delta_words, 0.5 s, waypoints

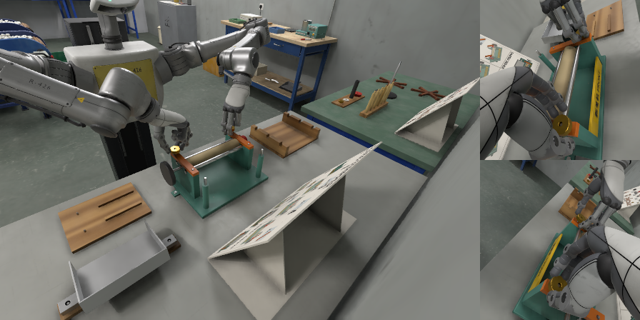R -171 417 572, 0 100 0, 74 0 67, 20, tips 16 32 134, 26 67 135, 7 71 135, -11 47 60. L -4 421 716, 0 100 0, 23 0 97, 39, tips 14 -23 134, 25 -79 135, 7 -78 135, -11 -44 72. Base. Camera 554, 4 62 78, 100 -7 0

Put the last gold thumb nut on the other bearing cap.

R left 1 close 2t500499500i500501500m501500500r500500500 L left 2 up 1 near 1 close 1t500499500i500501500m500501500r500499500 B500500500
